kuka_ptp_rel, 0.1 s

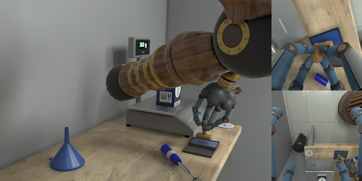R joints -28 115 71 107 60 99 4, 524 -491 428, 0 0 -100, 0 100 0, 195, tips 0 -110 179, 109 0 179, 0 109 179, -109 0 179. L joints 18 72 -86 110 50 -107 149, 653 -33 93, 39 14 -91, -37 -88 -29, 24, tips 0 21 179, 22 0 178, 0 -22 180, -22 0 179. Torso joints 329. Camera -282 546 422, 94 -29 -19, -29 -96 2

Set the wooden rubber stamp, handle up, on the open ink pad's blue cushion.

R: PTP_REL {A1 -0.01, A2 -0.07, A3 0.07, A4 0.10, A5 0.07, A6 -0.08, A7 -0.04}
L: PTP_REL {A1 -0.04, A2 0.12, A3 -0.50, A4 -0.08, A5 0.03, A6 0.42, A7 0.32}
L: GRIP(9.2)
SET_torso({t1 1.2})
